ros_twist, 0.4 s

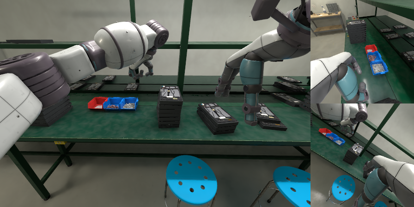R 568 -197 355, 0 0 -100, 100 0 0, 119, tips 21 -13 152, 30 130 154, 6 130 155. L 977 86 300, 41 -19 -89, 10 -96 25, 17, tips 24 -32 133, 25 -84 136, 9 -54 93. Camera 269 2 506, 88 2 -47, 2 -100 0

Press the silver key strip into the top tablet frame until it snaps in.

finished: true
